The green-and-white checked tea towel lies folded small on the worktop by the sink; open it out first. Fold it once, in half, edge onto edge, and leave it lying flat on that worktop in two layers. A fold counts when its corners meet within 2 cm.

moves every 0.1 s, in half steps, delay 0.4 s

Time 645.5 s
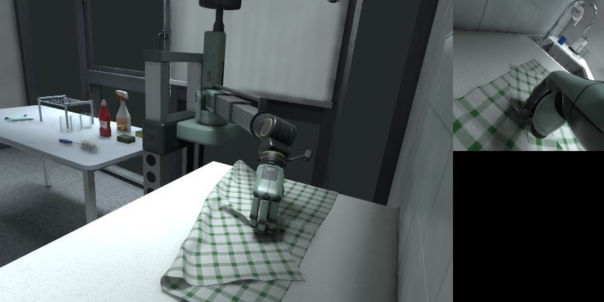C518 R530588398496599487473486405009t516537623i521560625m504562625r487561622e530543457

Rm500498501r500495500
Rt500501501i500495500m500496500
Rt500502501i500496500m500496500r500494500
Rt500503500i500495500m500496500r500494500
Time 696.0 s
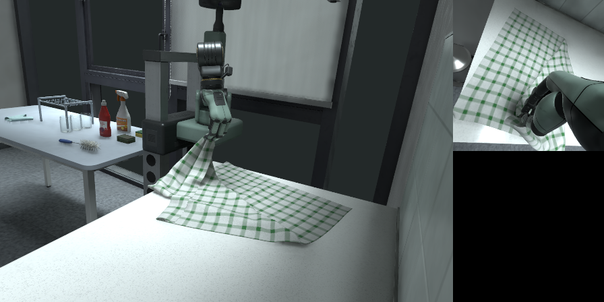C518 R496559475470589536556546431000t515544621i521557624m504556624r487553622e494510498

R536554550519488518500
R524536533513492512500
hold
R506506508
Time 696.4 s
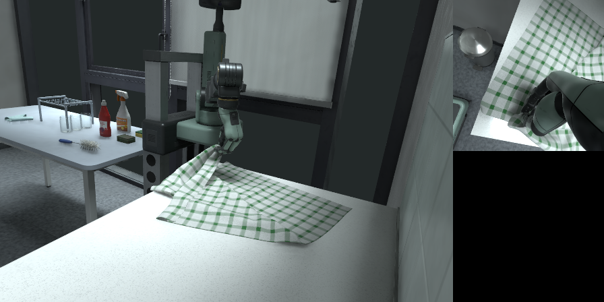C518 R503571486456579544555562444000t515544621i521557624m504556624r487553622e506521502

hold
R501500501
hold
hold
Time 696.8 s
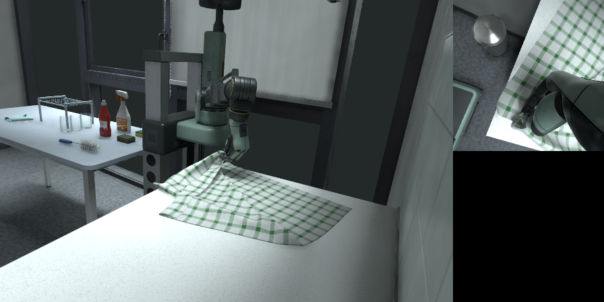C518 R506577492449572547553569451000t515544621i521557624m504556624r487553622e511526503

R511502500
R524506501
R535510503499500499500
R541516508497500497500
R540520516494500495500
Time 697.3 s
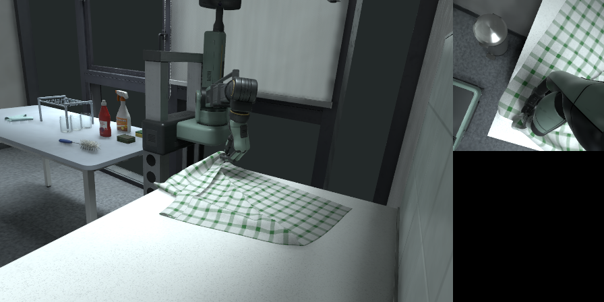C518 R506577492449572547553569451000t515544621i521557624m504556624r487553622e511526503

R536524520493500493500
R529526522493500490500
R521526522491500489500
R511526521491500489500
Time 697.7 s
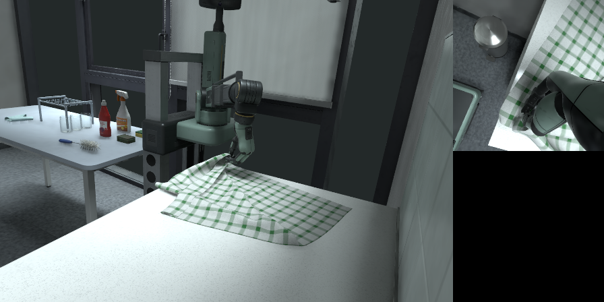C518 R512579493450573546554568451000t515544621i521557624m504556624r487553622e515528504

R504524520491500492500
R500518514493500493500
hold
hold
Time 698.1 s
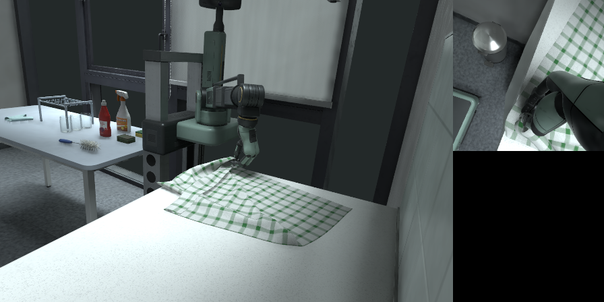C518 R515583496453577543557563448000t515544621i521557624m504556624r487553622e516531510

hold
hold
hold
hold
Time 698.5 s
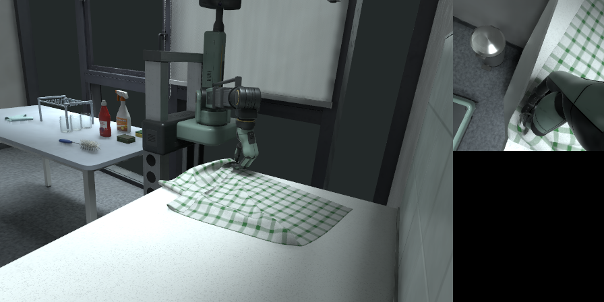C518 R515586498456580540559560446000t515544621i521557624m504556624r487553622e514532513

hold
R505500491
R511502483
R517502473
R520502467499500499500
R521500465497500497500
R521500462
R521500462497500497500
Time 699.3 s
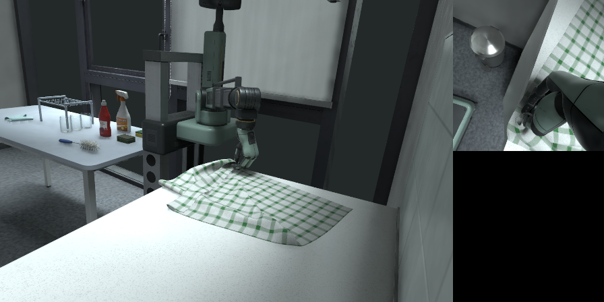C518 R516586496456580540559560446000t515544621i521557624m504556624r487553622e515533512

R521500462497500497500
R519498465496500496500
R517498470
R512498478497500497500
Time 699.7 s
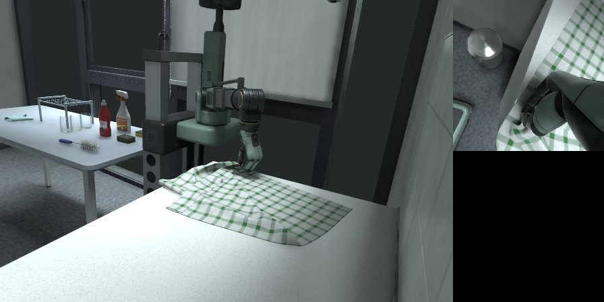C518 R519586491457581540560559445000t515544621i521557624m504556624r487553622e518533507

hold
hold
hold
hold
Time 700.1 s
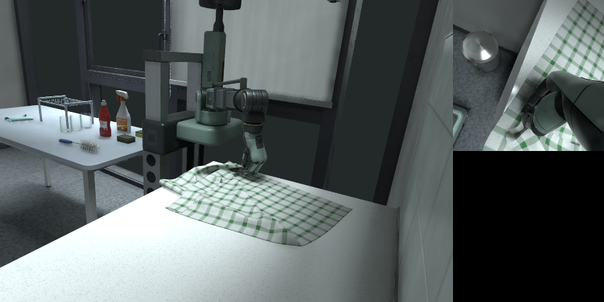C518 R522586486458582538561557444000t515544621i521557624m504556624r487553622e519532503

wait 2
R503480503504500504500
R502462507510500510500
R498448517515500516500
R491444530518500519500
R480452545516500518500
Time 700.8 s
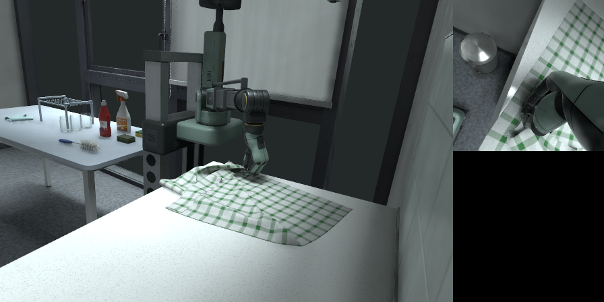C518 R523586485458583538561556444000t515544621i521557624m504556624r487553622e519532502

R468462555515500516500
R458476562512500514500
R454486567512500511500
R456494565509500508500
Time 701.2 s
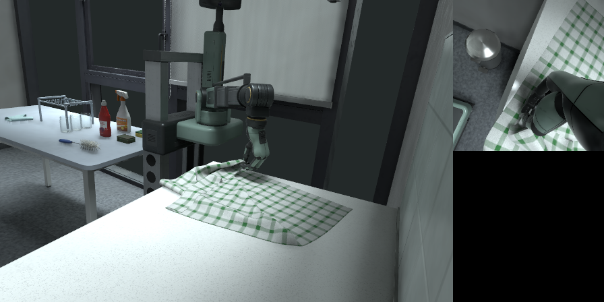C518 R522579488452577543556564448000t515544621i521557624m504556624r487553622e522526501

R458500565507500507500
R464506559506500505500
R471510549
R484518532
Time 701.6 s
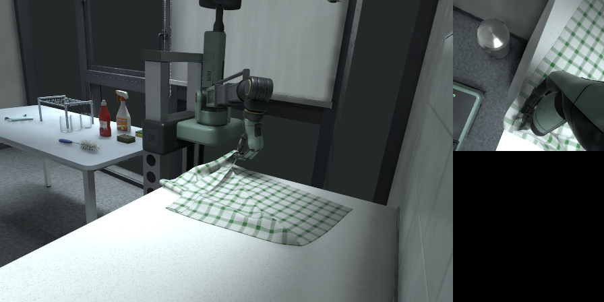C518 R515575497447570548552571453000t515544621i521557624m504556624r487553622e519525508

R499524513499500499500
R511530500496500496500
R519532491493500493500
R523532484488500489500
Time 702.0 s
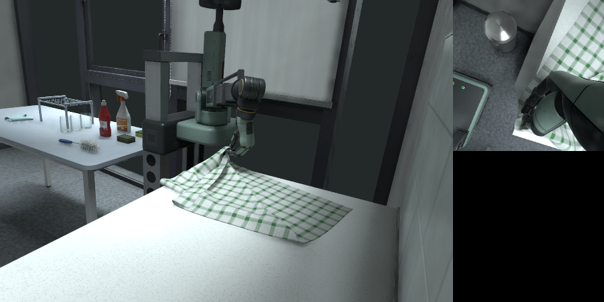C518 R510576506446567550550574455000t515544621i521557624m504556624r487553622e516527515

R523530478485500486500
R525526474484500482500
R524520471484500482500
R526516472484500482500
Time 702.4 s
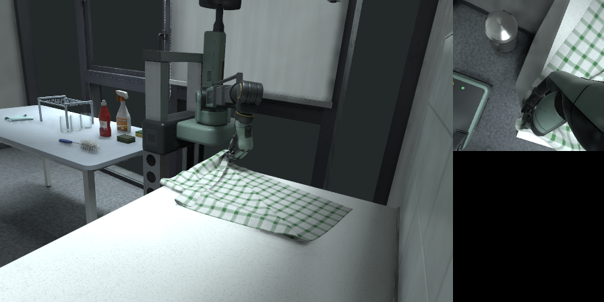C518 R511581506447570548551572453000t515544621i521557624m504556624r487553622e516530516

R525510474485500484500
R518506481490500488500
hold
R504500496496500496500
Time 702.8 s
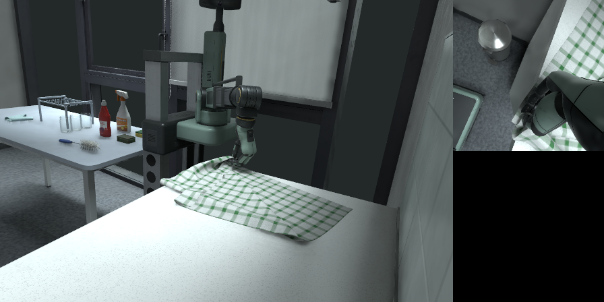C518 R515585501454578542558562447000t515544621i521557624m504556624r487553622e515532516

hold
hold
hold
R500496500
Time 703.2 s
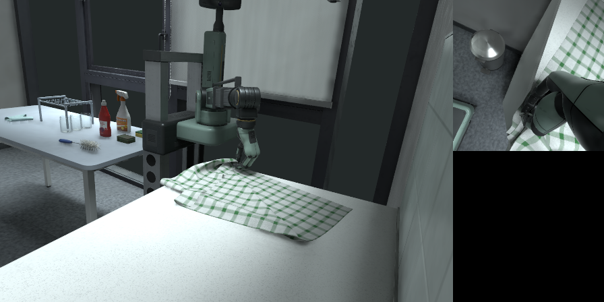C518 R517586499458582538561557445000t515544621i521557624m504556624r487553622e514533516

R501492499t501504499i499495499m500499500r500502500
R503488500t501493502i499502500m500505501r500507500
R504484498t500490503i500503501
R504482498t500486502i500507500m500508501r500509500
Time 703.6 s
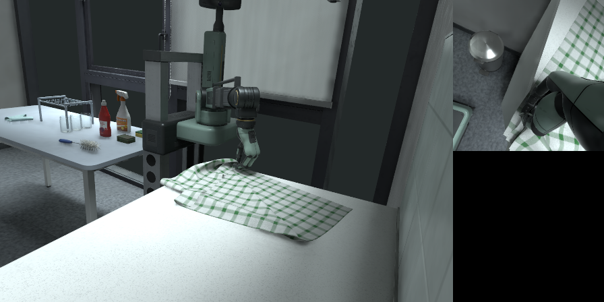C518 R517586499459583537561556444000t515544621i521557624m504556624r487553622e514533517

R504478498t500487501i500509501m500508501r500509500
R503466497499502499500t500489500i500509500m500509500r500509500
R503452497496504496500t500494500
R502436489488510489500i500503500m500503500
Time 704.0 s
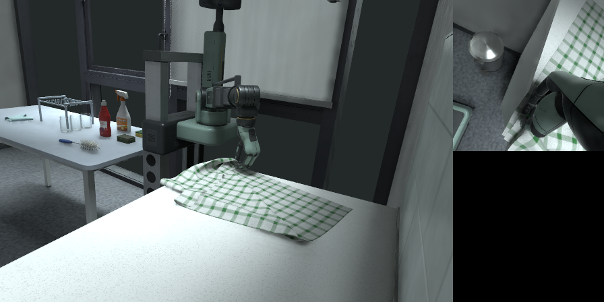C518 R518584499459583537561556444012t515534624i521560625m504561625r487561622e514531516

R502428480482514484500i500501500m500500501
R499432469477518478500m500499500
R497442459475522477500t500501500i500499500r500499500
R494454451474524475500t500504500i500498500
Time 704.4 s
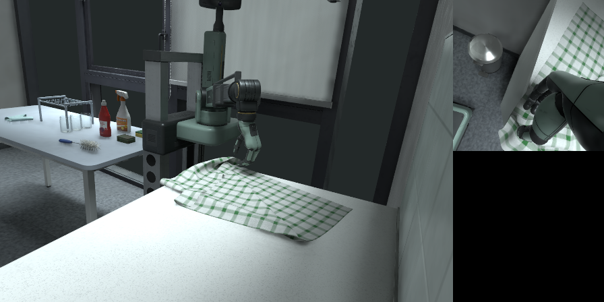C518 R518578498461585536562553442031t515524624i521569625m504570625r487570622e514526517

R495464446472524477500t500501500i500499500m500499500
R495472444469524477500t500502500i500499500
R495478446471524478500t501507498i500496499m500497499
R496486461478518485500t500500501i500499500m500499500
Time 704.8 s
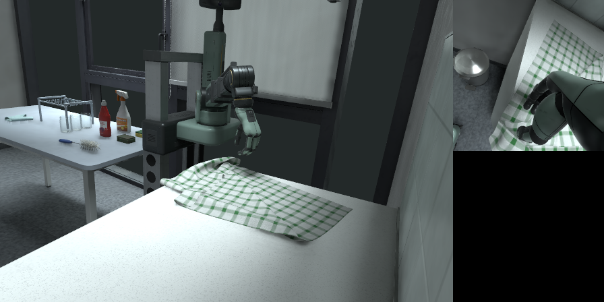C518 R518569492475592529560538430029t515525624i521569625m504569625r487569622e508518518

Rt500498501i500501501
Ri500502501m500501501
Ri500501500
hold
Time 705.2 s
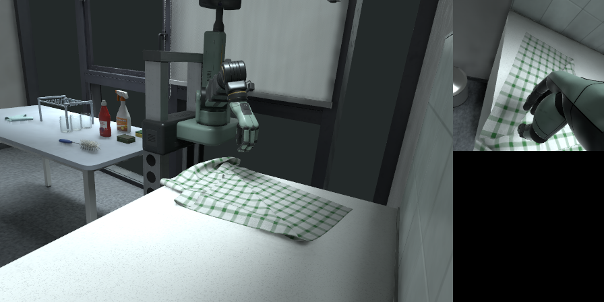C518 R518565484489598517554520418022t515530624i521566625m504567625r487569622e503517519

hold
R508500459493510496500t500501500i500499500m500499500r500498500
R517500417484520491500t500502500i500498500m500498500
R524500380477528489500t500504499i500499500m500499500r500497500
R527500366473530488500t500509498i500496499m500498499r500497500
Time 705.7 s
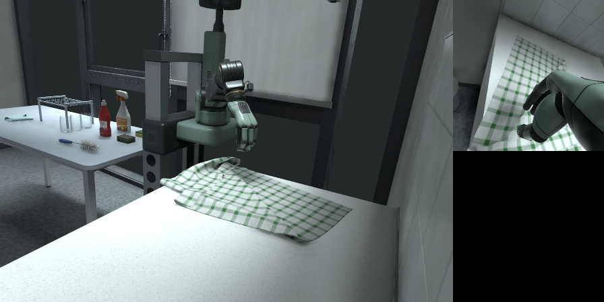C518 R518565482491598515553518417027t515526625i521568625m504568625r487569622e502517520

R528502365473532488500t500502500i500497500m500497500
R526502363470532488500t500502500i500498500m500499500r500497500
R528504362469532490500t500497501i500501501r500498500
R529504363467530491500t500501500i500498500m500497500r500498500
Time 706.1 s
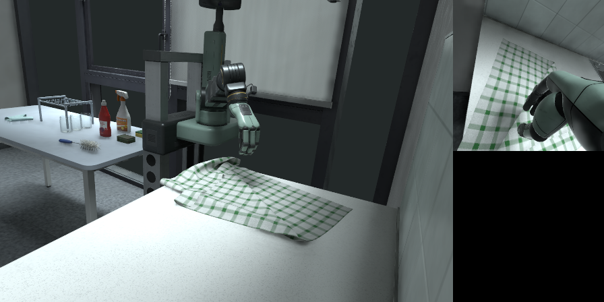C518 R521565468497600507543508410020t515531624i521566625m504566625r487566622e505519512

R529506363467530491500t500503499m500498499
R529508363466528493500t500501500i500498500m500499500r500498500
R528510365464528494500t500501500i500498500m500498500
R529512363462524494500t500502499i500498499m500499500r500498500
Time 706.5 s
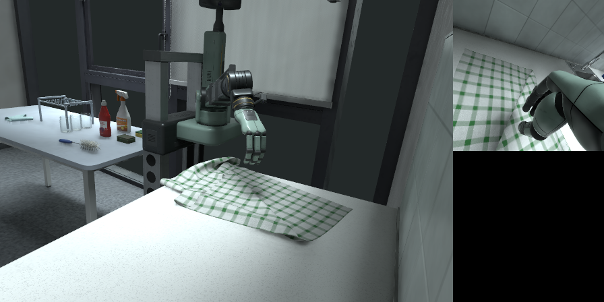C518 R525566446502600492528492404018t515531624i521564626m504564625r487563622e509523500

R531516365460522496500t500499500i500499500m500499500
R529522366457518496500
R527536372456512497500t500504499i500497499m500499499
R523552382456508497500t501512497i500493498m500497499
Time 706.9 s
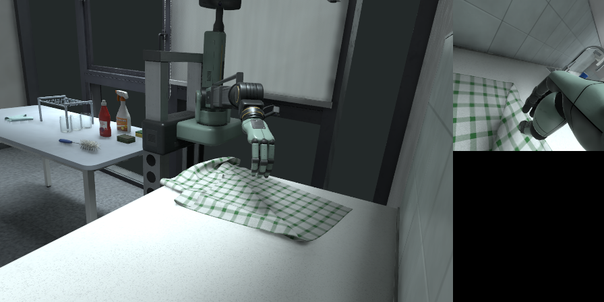C518 R529567425503597474513474404013t515534624i521561625m504562625r487561622e516529488

R518572410465502500500t502515495i500492497m500496498
R515586440474500498500t501511496m500497499
R509584470484500499500t499491503i500505502m500501501
R505574486t499493503i500503502m500503502
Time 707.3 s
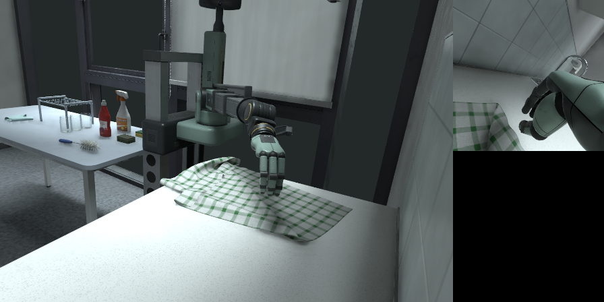C518 R533572404502589454504454411006t515538623i521557624m504560624r487560622e522541476

R501548487494500500500t499491504i500504502m500502502
R499526480494500500500m500500501
R499510472494500500500t500498501i500501500
R500504465493502499500t500497500
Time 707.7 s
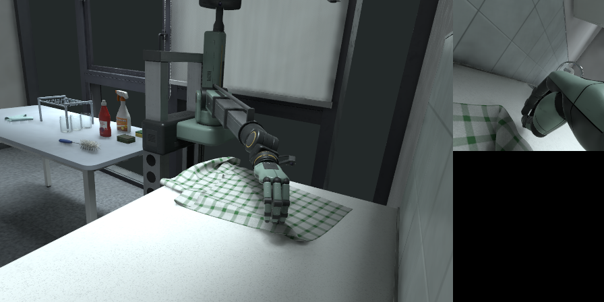C518 R535584396503583444504444417006t515538623i521558625m504560625r487560622e524557471

R499504458492502500500
R498502452492502500500t500495501
R497502451489502500500
R497502448489502500500t500494501
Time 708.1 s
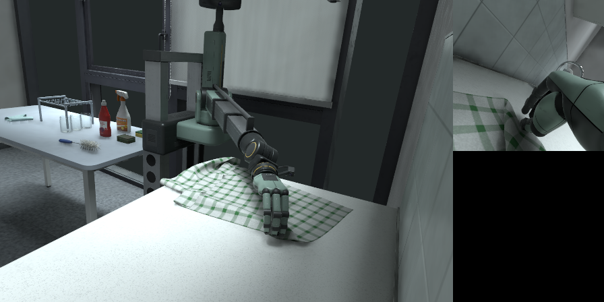C518 R534587393503581442504442419008t515537624i521559625m504560626r487560622e524561469

R497502451489502500500t500494501
R497502453492500500500
R497502459492500500500t500494502
R497498465
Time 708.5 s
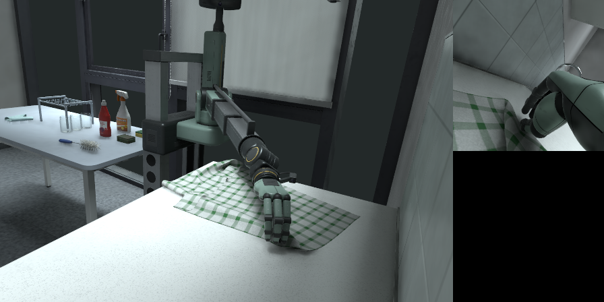C518 R534587385502578438503438422008t515536624i521559625m504560626r487560622e524563463

R498476482
R499452501500502500500
R493426531508500500500
R482412557516496501500t500501500
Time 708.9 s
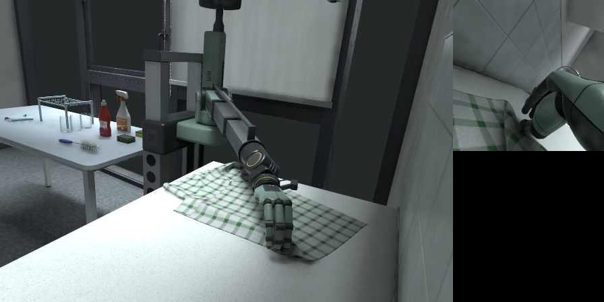C518 R534586379502575434503434425010t515535624i521559625m504560626r487560622e524565457

R465418579526492502500t500503499
R448434591531486502500t500504499
R434452597535480503500
R427462599537476504500
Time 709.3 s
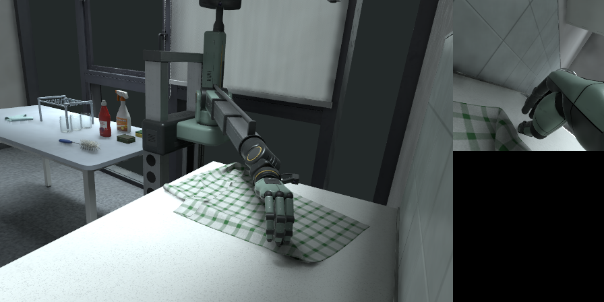C518 R533578381502577436502436423014t515530625i521560625m504560626r487560622e523556459

R420470598537474504500
R417476595538474506500
R413480594540474507500
R411484592539474509500
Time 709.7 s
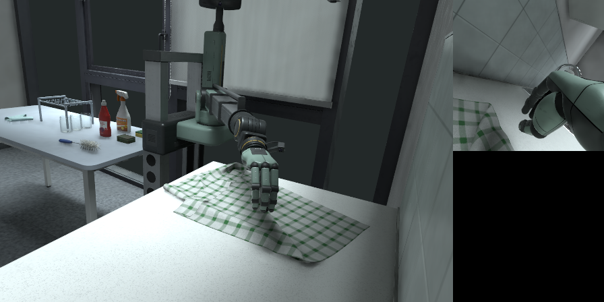C518 R523570396505587450510450414011t515534624i521560625m504560626r487560622e511541469

R411488592540474510500
R415492588537476510500
R436494566529482508500
R463496539517490505500
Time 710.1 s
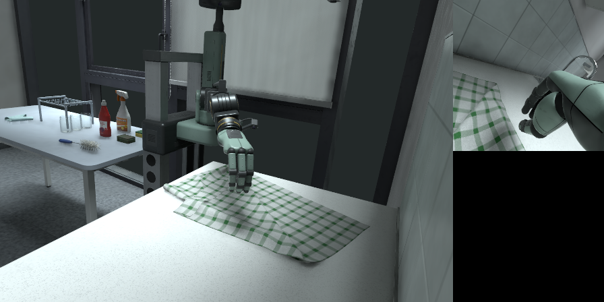C518 R510567411507595469523469408011t515534624i521560625m504560626r487560622e496531475

hold
hold
hold
hold
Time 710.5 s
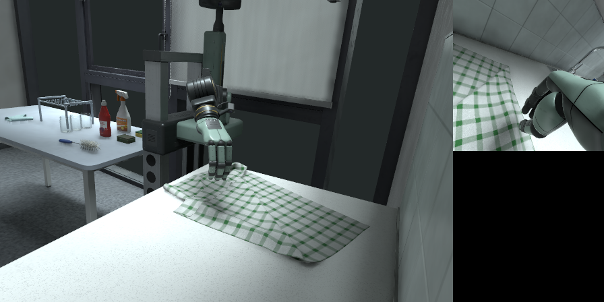C518 R499566423506599485534484407011t515534624i521560625m504560626r487560622e484525479

R525502532497502500500
R550504563494502497500
R571508594491502497500
R580510608491502497500
R579516609491504497500
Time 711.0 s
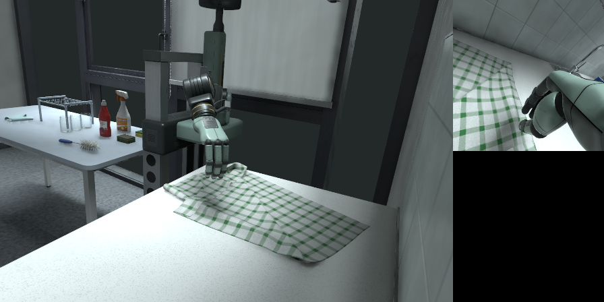C518 R499567424505599487535486407011t515534624i521560625m504560626r487560622e484525479

R579522612491506497500
R576528612491508497500
R573534612491510497500
R569542611494512497500
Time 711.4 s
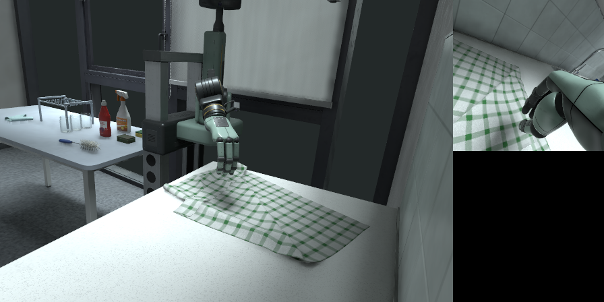C518 R508568436506598483533482408011t515534624i521560625m504560626r487560622e494528496

R562550607496514499500
R546560589499514499500
R531568567500512500500
R514568541
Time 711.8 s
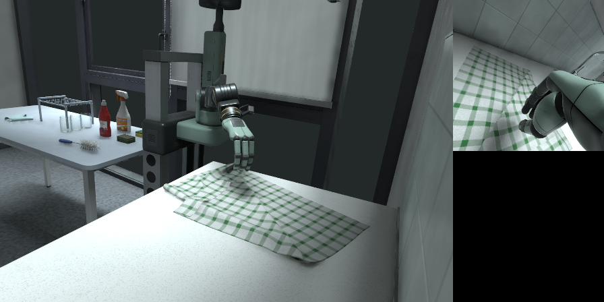C518 R520572453506597478529477407011t515534624i521560625m504560626r487560622e504534516

R506560522
R498542517500500500500
R492522520500498500500
R484508529500494500500
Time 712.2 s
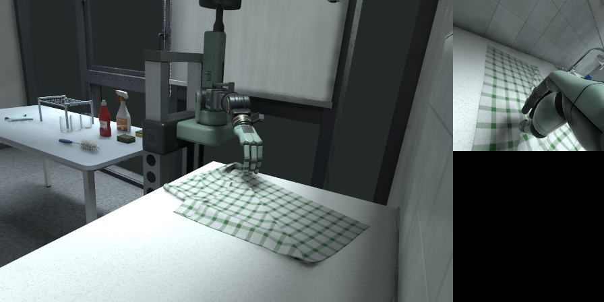C518 R527581466506597476522476406011t515534624i521560625m504560626r487560622e510543529

R479504535500492500500
R476502540500490500500t499496501
R473502546500490500500t499494501
R472500548501490501500
